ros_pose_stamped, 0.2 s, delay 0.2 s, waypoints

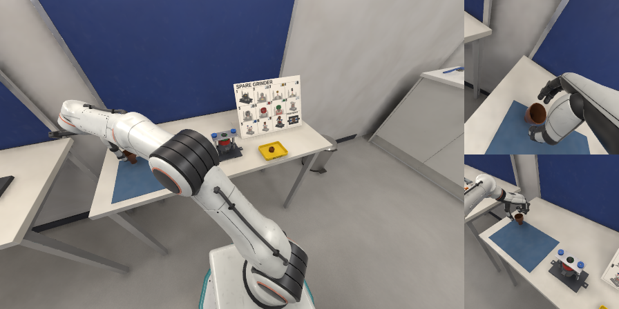R 647 489 84, 0 0 -100, 100 0 0, 74, tips 21 19 177, 34 115 178, 9 115 178, -14 57 93, -30 55 84. Camera 20 138 592, 68 -17 -72, -25 -97 0
pose: {position: {x: 0.6474, y: 0.4886, z: 0.0839}, orientation: {x: 0.709, y: 0.706, z: 0.000, w: 0.002}}
gripper: {position: 0.0744}
thumb: {thumb_x: 0.0213, thumb_y: 0.0189, thumb_z: 0.1766}
index: {index_x: 0.0336, index_y: 0.1146, index_z: 0.1783}
middle: {middle_x: 0.0088, middle_y: 0.1145, middle_z: 0.1781}
ring: {ring_x: -0.0140, ring_y: 0.0574, ring_z: 0.0935}
little: {little_x: -0.0300, little_y: 0.0552, little_z: 0.0844}

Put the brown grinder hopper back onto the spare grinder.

pose: {position: {x: 0.6474, y: 0.4872, z: 0.0694}, orientation: {x: 0.709, y: 0.706, z: 0.000, w: 0.002}}
gripper: {position: 0.0751}
thumb: {thumb_x: 0.0213, thumb_y: 0.0175, thumb_z: 0.1768}
index: {index_x: 0.0337, index_y: 0.1144, index_z: 0.1784}
middle: {middle_x: 0.0088, middle_y: 0.1145, middle_z: 0.1782}
ring: {ring_x: -0.0140, ring_y: 0.0575, ring_z: 0.0932}
little: {little_x: -0.0292, little_y: 0.0545, little_z: 0.0834}
